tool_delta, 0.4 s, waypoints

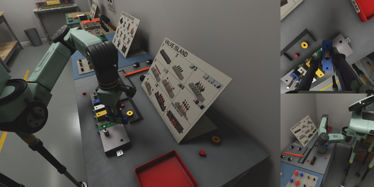R -112 409 363, 1 100 -1, -25 0 -97, 26. Base. Camera 517, -4 64 77, 100 6 0

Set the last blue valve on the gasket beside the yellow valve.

R458490514500499430495 B500500500
